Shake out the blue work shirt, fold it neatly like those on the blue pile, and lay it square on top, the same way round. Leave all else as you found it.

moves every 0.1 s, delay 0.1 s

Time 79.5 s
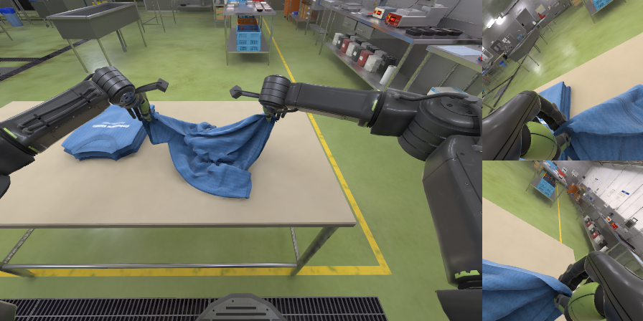C546 R527589385506597524525475594000t517544621i521560626m504558624r487554622l472556610e580544307 L420588386495598518531519407000t517455622i520439626m505441625r488447622l473445609e390557291 E500546

R530462484506494499500 L503461483507507501500e487488485
R531462483505494499500 L504461483507507501500
R531461483505494499500 L503461483507508502500
R531461483505494499500e533497475 L503460484508508502500
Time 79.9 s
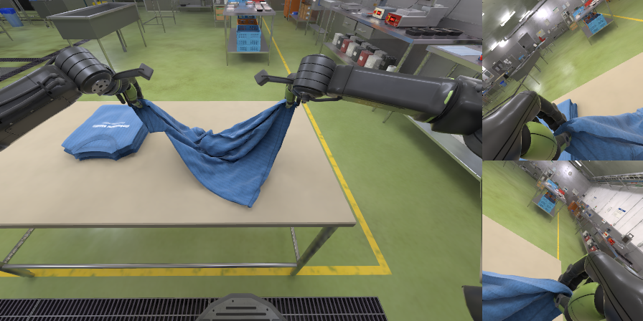C546 R540572379505594533515466593000t517544621i521560626m504558624r487554622l472556610e597537297 L421571380495595530520530407000t517454621i520439626m505441625r488447621l473445609e383552284 E500546

R530461484505495499500i499481492 L502460484508508502500
R530461485506495499500 L501460485508508502500
R528459485508494500500 L500459485508508501500
R526459486509493500500r500499500 L500459485509508500500
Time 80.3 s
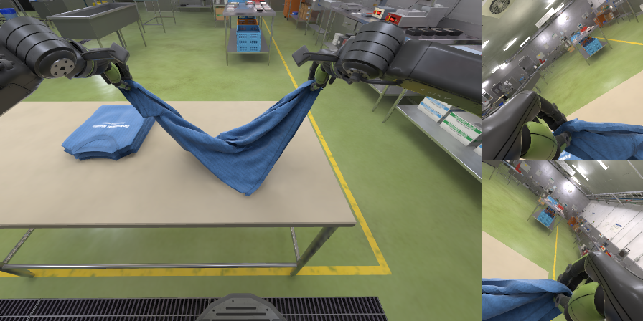C546 R553555373503590542507457590000t517545621i523559626m504558624r487554622l472556610e610535286 L421554374497591542508542410000t517454621i520438626m505441625r488447621l473445609e378548278 E500546

R526458486509493501500 L500458486510508500500
R525458486510493501500 L500459487510508500500
R525459487511493501500 L500458487511508499500e494493487
R525458487511493501500 L499458487511508499500
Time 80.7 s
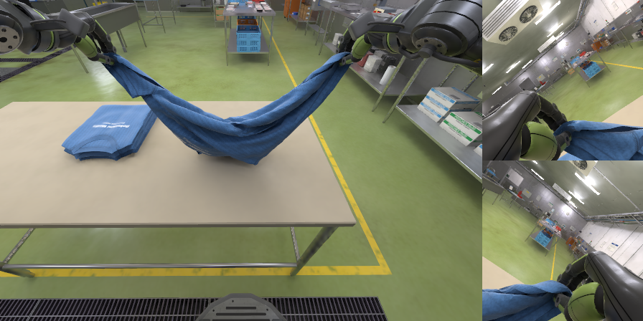C546 R564536367497583556498444583000t517545621i523559626m504558624r487553622l472556610e619535273 L421536369503583555497555417000t517454621i520438626m505441625r488447621l473445609e375546273 E500546

R525457487510494500500 L499458487511508499500
R523459488510494500500 L499459488510507499500
R518467491508495501500 L499466491508506500500
R513476493506496501500 L499475494506505500500
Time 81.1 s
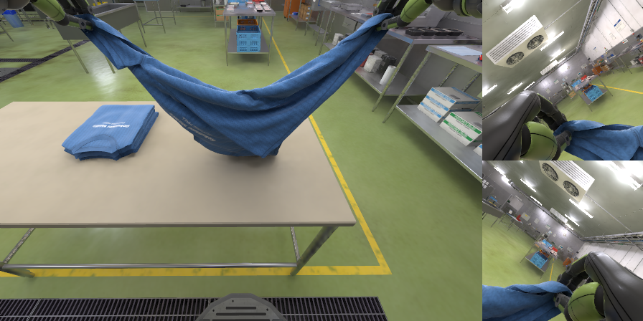C546 R574518363491574567490432573000t517545621i523559626m504558624r487553622l472556610e625536264 L421517365511574567489568427000t517454621i520438626m505441625r488447621l473445609e373544269 E500546

R507487496 L500487496
hold
R500498499501500500500 L500499499501500499500
hold
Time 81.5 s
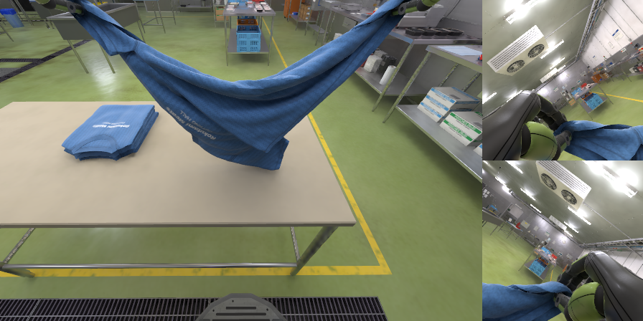C546 R576513362489571570489430570000t517545621i523559626m504558624r487553622l472556610e626537261 L421513364513571569487570430000t517454621i520438626m505441625r488447621l473445609e373543268 E500546

hold
hold
hold
R500500499 L499500499
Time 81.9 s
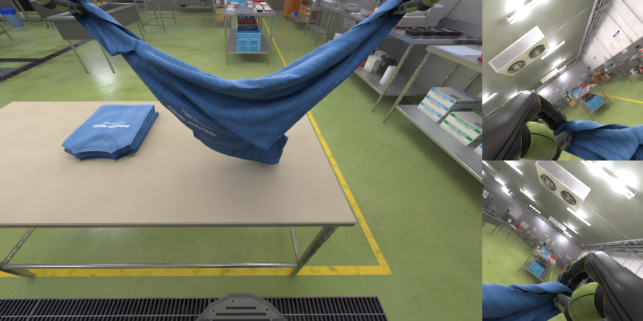C546 R576513362489571570489429570000t517545621i523559626m504558624r487553622l472556610e626537261 L421513364514571569487571431000t517454621i520438626m505441625r488447621l473445609e373543268 E500546

R499500499 L498500499
hold
hold
L500499499
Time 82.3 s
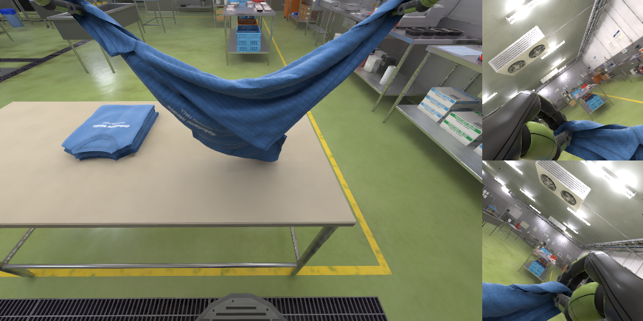C546 R576513362489571570489429570000t517545621i523559626m504558624r487553622l472556610e626537261 L421513364514571569487571431000t517454621i520438626m505441625r488447621l473445609e373543268 E500546

hold
B498500500
B491500500
B481501500
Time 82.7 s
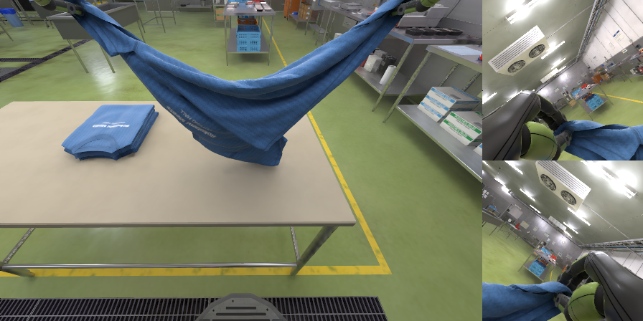C546 R576514362489571570489429570000t517545621i523559626m504558624r487553622l472556610e626537261 L421513364514571569487571430000t517454621i520438626m505441625r488447621l473445609e373543268 E500546

B471501500
B462501500
B453501500
B446502499
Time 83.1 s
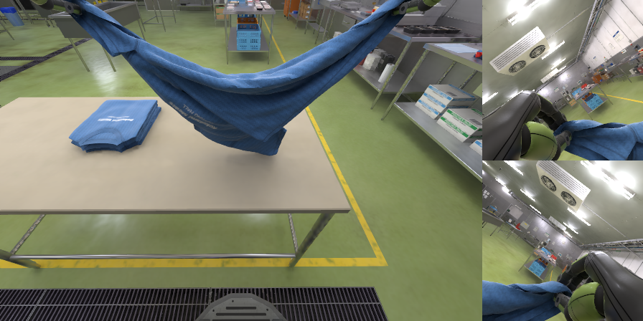C546 R576513361489571570489429570000t517545621i523559626m504558624r487553622l472556610e626537262 L421513363514571569487571430000t517454621i520438626m505441625r488447621l473445609e373543269 E500546

B441502499
B437502500
B435502500
B434502500
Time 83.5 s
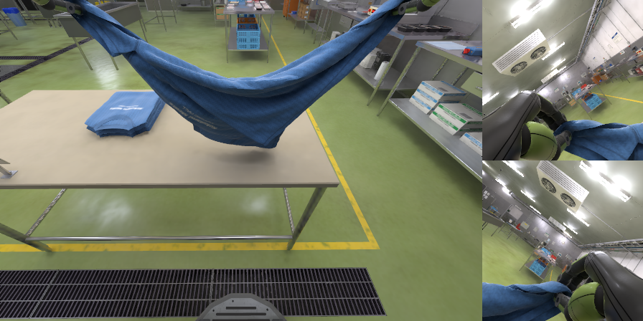C546 R576513362489571570489429570000t517545621i523559626m504558624r487553622l472556610e626537264 L421513364514571569487571431000t517454621i520438626m505441625r488447621l473445609e373543271 E500546

B435502500
B439502500
B444502499
B450501499
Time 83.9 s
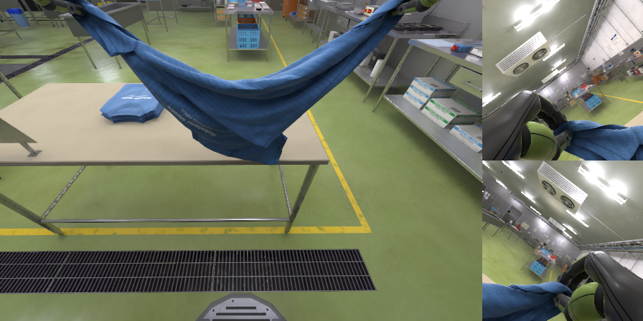C546 R576513362489570570489429569000t517545621i523559626m504558624r487553622l472556610e626537266 L421513364514570570487571431000t517454621i520438626m505441625r488447621l473445609e373543272 E500546

B457501500
B466501500
B475501500
B485500500
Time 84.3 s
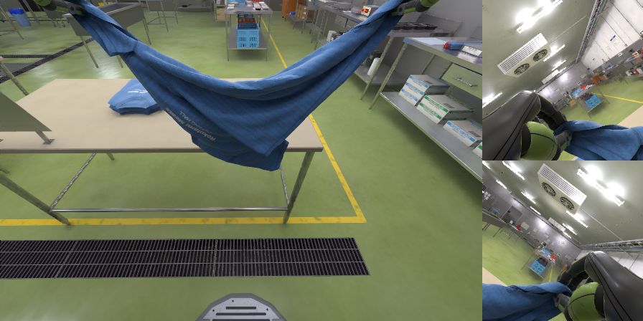C546 R576513362489570570489429569000t517545621i523559626m504558624r487553622l472556610e626537264 L421513364514570570487571431000t517454621i520438626m505441625r488447621l473445609e373543271 E500546

hold
hold
hold
hold
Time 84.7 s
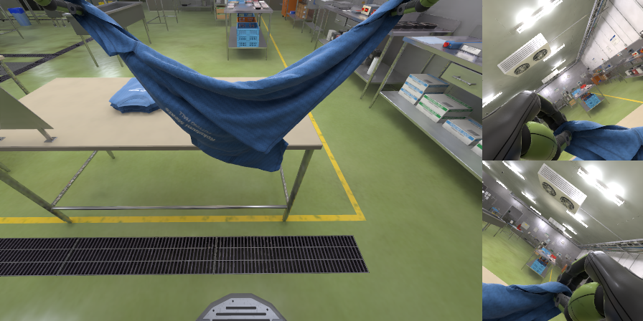C546 R576514362489571570489429570000t517545621i523559626m504558624r487553622l472556610e626537261 L421513364514571569487571430000t517454621i520438626m505441625r488447621l473445609e373543268 E500546

hold
hold
hold
hold
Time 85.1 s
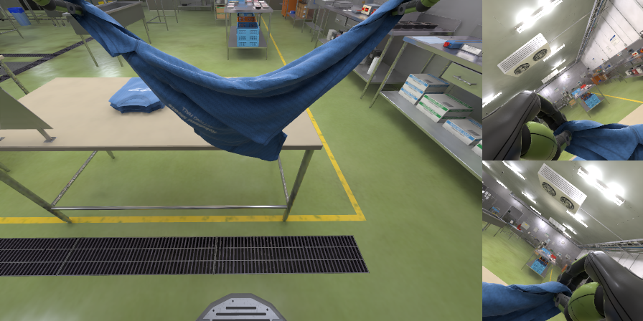C546 R576513362489570570489429570000t517545621i523559626m504558624r487553622l472556610e626537262 L421513364514571569487571431000t517454621i520438626m505441625r488447621l473445609e373543268 E500546

hold
hold
E500496
E500479
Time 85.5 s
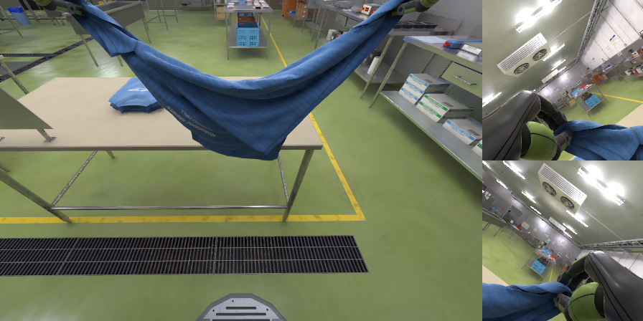C546 R576514362489571570489429570000t517545621i523559626m504558624r487553622l472556610e626537261 L421513364514571569487571430000t517454621i520438626m505441625r488447621l473445609e373543268 E500546

E500456
E500443
E500450
hold
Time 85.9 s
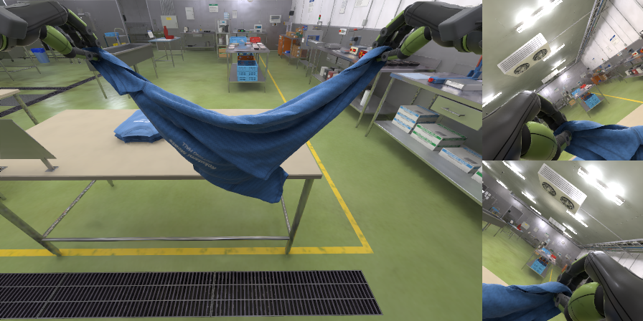C536 R576517360489571570489429570000t517545621i523559626m504558624r487553622l472556610e626541260 L421517362514571569487571431000t517454621i520438626m505441625r488447621l473445609e373547266 E500536

hold
hold
hold
hold
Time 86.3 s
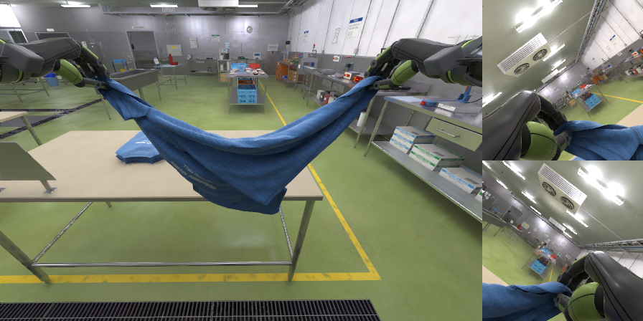C532 R576519360489571570489429570000t517545621i523559626m504558624r487553622l472556610e626543259 L421519362514571569487571430000t517454621i520438626m505441625r488447621l473445609e373549266 E500532

hold
hold
hold
hold
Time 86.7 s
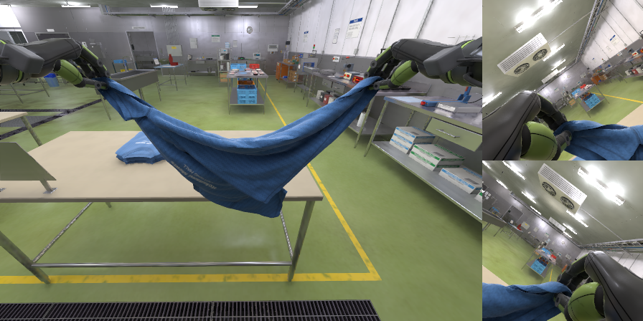C532 R576519360489571570489429570000t517545621i523559626m504558624r487553622l472556610e626543259 L421519362514571569487571430000t517454621i520438626m505441625r488447621l473445609e373549266 E500531

hold
hold
hold
hold
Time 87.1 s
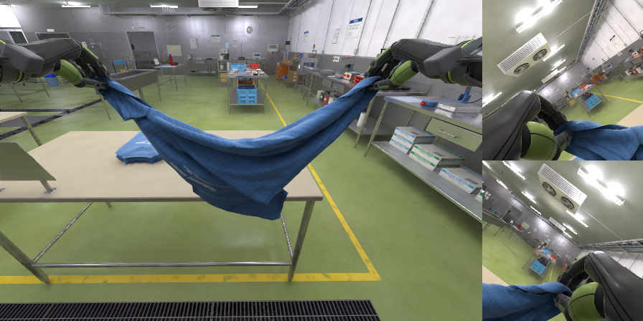C532 R576519360489571570489429570000t517545621i523559626m504558624r487553622l472556610e626543259 L421519362514571569487571431000t517454621i520438626m505441625r488447621l473445609e373549266 E500531

hold
hold
hold
hold
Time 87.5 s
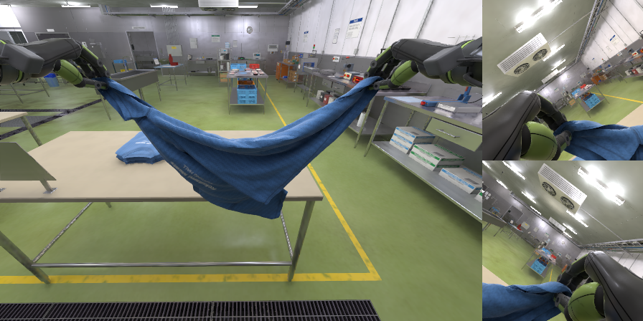C532 R576519360489571570489429570000t517545621i523559626m504558624r487553622l472556610e626543259 L421519362514571569487571430000t517454621i520438626m505441625r488447621l473445609e373549266 E500531

hold
hold
hold
hold
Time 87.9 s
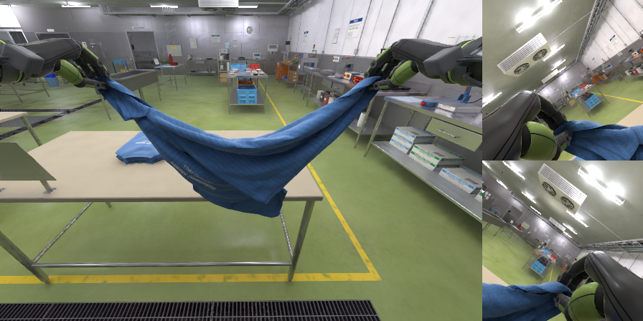C532 R576519360489571570489429570000t517545621i523559626m504558624r487553622l472556610e626543259 L421519362514571569487571430000t517454621i520438626m505441625r488447621l473445609e373549266 E500531

hold
hold
hold
hold
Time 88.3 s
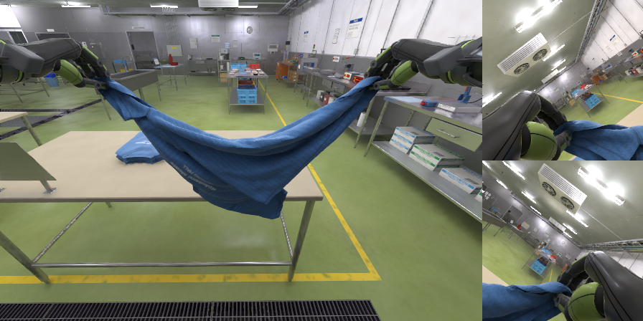C532 R576519360489571570489429570000t517545621i523559626m504558624r487553622l472556610e626543259 L421519362514571569487571430000t517454621i520438626m505441625r488447621l473445609e373549266 E500531

hold
hold
hold
hold
hold
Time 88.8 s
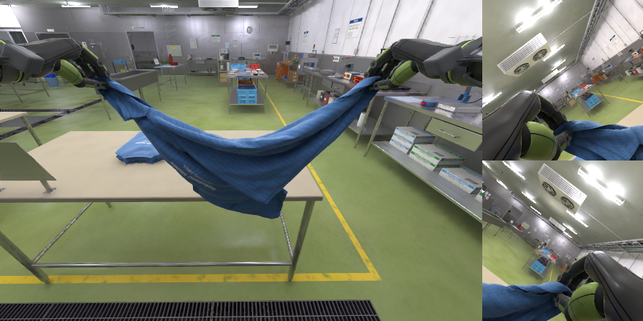C532 R576519360489571570489429570000t517545621i523559626m504558624r487553622l472556610e626543259 L421519362514571569487571431000t517454621i520438626m505441625r488447621l473445609e373549266 E500531

hold
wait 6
R502493504501500500500 L499493504501500500500
R505487511 L497487511
R509480519502500500500 L496481519502500500500
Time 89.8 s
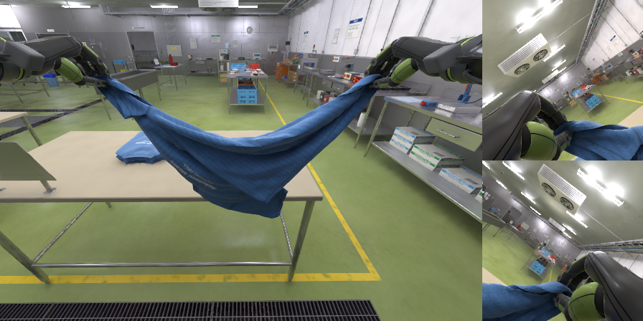C532 R576517362489570570489429569000t517545621i523559626m504558624r487553622l472556610e625542260 L420517364514570570487571431000t517454621i520438626m505441625r488447621l473445609e373549267 E500531

R511475524503500501500 L495476524503500500500
R511473526503500501500 L494473525504500500500
R511473525503500500500 L494473525504499499500
R511472524504500500500 L494473524503499499500
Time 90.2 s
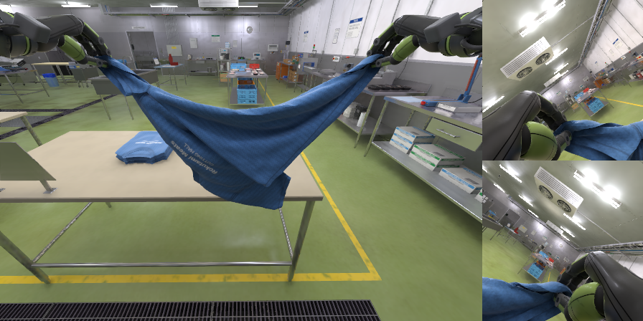C532 R581507373488568572489427567000t517545621i523559626m504558624r487553622l472556610e621538267 L418507375514568572487574434000t517454621i520438626m505441625r488447621l473445609e379545275 E500531

R511474523504500501500 L494475523503500500500
R509479519 L495479519503500500500i500520492
R507484514502501500500 L497485514503499500500
R504491506502501500500 L498491506
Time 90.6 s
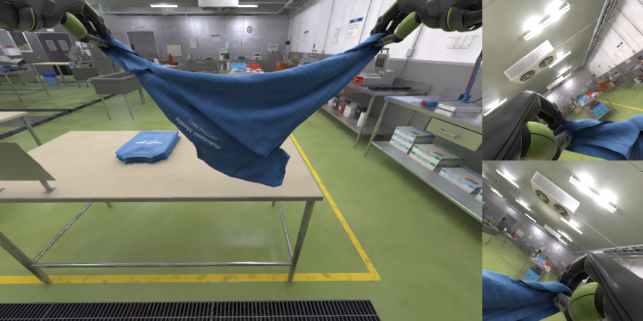C532 R585498383487565575489424564000t517545621i523559626m504558624r487553622l472556610e614533275 L416498385515565574488576436000t518454621i522438626m505441625r488447621l473445609e387539283 E500531

hold
hold
hold
R500499499 L500499499
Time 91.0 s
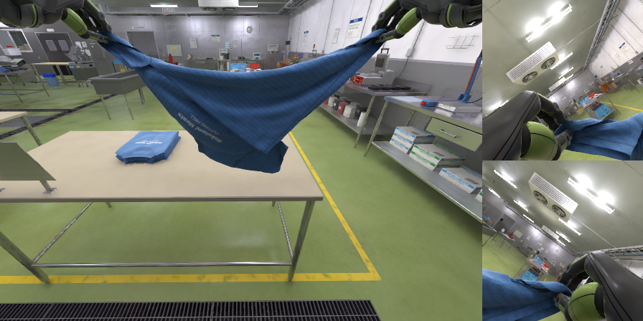C532 R586496384488564576490423563000t517545621i523559626m504558624r487553622l472556610e613532276 L416496386514564576488577437000t519454621i523438626m505442625r488447621l473445609e388538285 E500531

B504500500
B511500500
B519500500
B526500500
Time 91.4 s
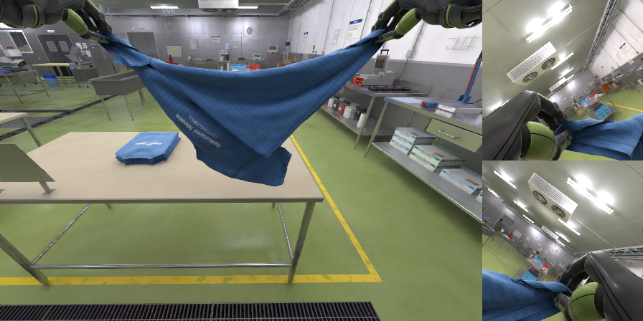C532 R586496384488564576490423563000t517545621i523559626m504558624r487553622l472556610e612532277 L416496386514564576488577437000t519454621i523438626m505442625r488447621l473445609e389538285 E500531

B533500500
B540500500
B545501500
B549501500
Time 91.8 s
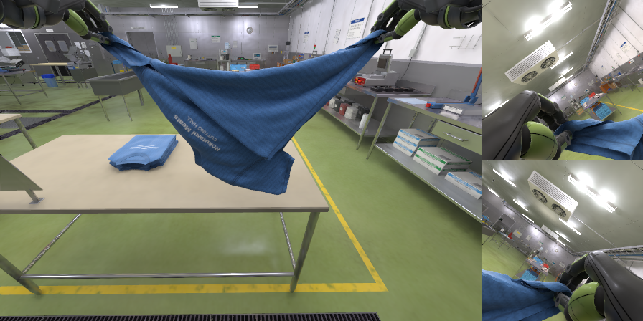C532 R586496384488564576490423563000t517545621i523559626m504558624r487553622l472556610e612532275 L416496386514564576488577437000t519454621i523438626m505442625r488447621l473445609e389538283 E500531

B552500500
B555500500
B556500499
B556500499
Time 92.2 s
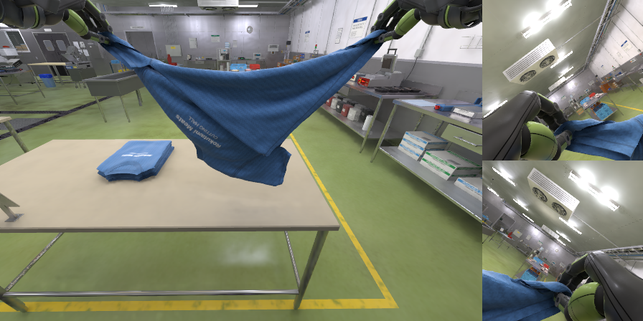C532 R586496384488564576490423563000t517545621i523559626m504558624r487553622l472556610e612532273 L416496386514564576488577437000t519454621i523438626m505442625r488447621l473445609e389538282 E500531

B556500500
B553501500
B550501500
B546500500
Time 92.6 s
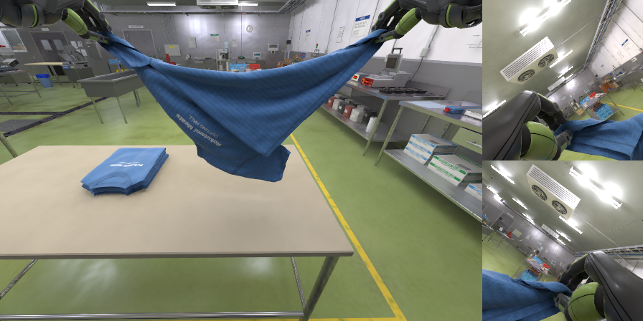C532 R586497384488564576490423564000t517545621i523559626m504558624r487553622l472556610e612532273 L416496386514564575488577437000t519454621i523438626m505442625r488447621l473445609e388538281 E500531

B540500500
B534500500
B528500500
B521500500
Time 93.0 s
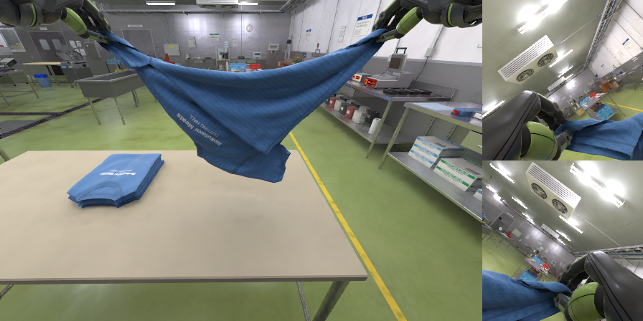C532 R586496383488564576490423563000t517545621i523559626m504558624r487553622l472556610e613532273 L416496385514564575488577437000t519454621i523438626m505442625r488447621l473445609e388538282 E500531

B513500500
B506500500
hold
hold
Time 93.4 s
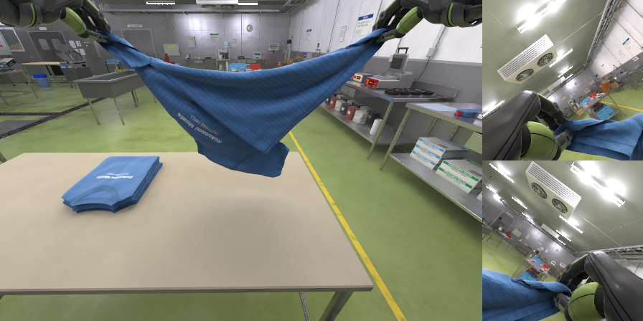C532 R586496383488564576490423563000t517545621i523559626m504558624r487553622l472556610e613532275 L416496385514564575488577437000t519454621i523438626m505442625r488447621l473445609e388538283 E500531

hold
hold
hold
hold
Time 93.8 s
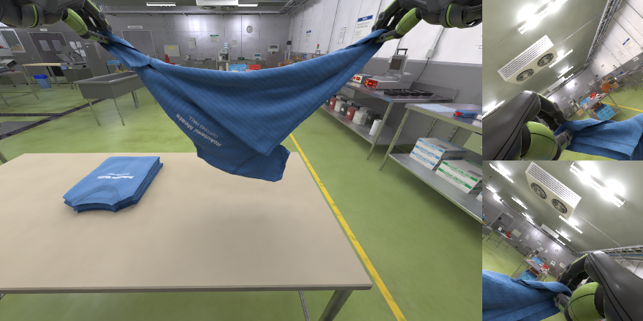C532 R586496384488564576490423563000t517545621i523559626m504558624r487553622l472556610e613532276 L416496386514564576488577437000t519454621i523438626m505442625r488447621l473445609e388538285 E500531

hold
hold
hold
R500499499 L500499499
